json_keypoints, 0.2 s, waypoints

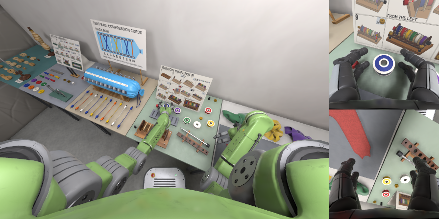R 304 -385 166, 0 0 -100, 0 100 0, 126, tips 18 -74 147, 18 74 147, -18 74 147, -18 -74 147. L 655 -16 40, 89 -9 -45, -10 -99 -1, 73, tips 18 44 147, 18 -45 147, -18 -45 147, -18 45 147. Base. Head 0 57. Camera 102 -1 826, 54 0 -84, 0 -100 0
{"right": {"points": [304.3, -385.8, 286.0, 304.0, -458.5, 165.8, 304.1, -312.4, 166.2], "thumb": [18.4, -73.8, 146.7], "index": [18.4, 73.6, 146.7], "middle": [-18.4, 73.6, 146.7], "ring": [-18.4, -73.6, 146.7]}, "left": {"points": [548.7, -6.1, 94.2, 650.5, -62.6, 39.3, 659.9, 30.0, 40.3], "thumb": [18.3, 44.4, 146.8], "index": [18.4, -44.7, 146.6], "middle": [-18.4, -44.6, 146.7], "ring": [-18.4, 44.7, 146.7]}, "base": [0.0, 0.0, 0.000], "head": [0.002, 0.999]}

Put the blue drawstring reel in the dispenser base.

{"right": {"points": [304.5, -385.9, 286.8, 304.2, -458.8, 166.7, 304.2, -312.7, 166.9]}, "left": {"points": [547.5, -5.8, 89.2, 649.5, -59.9, 34.3, 658.4, 27.8, 35.2], "thumb": [18.3, 41.3, 146.8], "index": [18.4, -41.4, 146.6], "middle": [-18.4, -41.4, 146.6], "ring": [-18.4, 41.4, 146.7]}, "base": [0.0, -0.1, 0.000], "head": [-0.001, 0.999]}
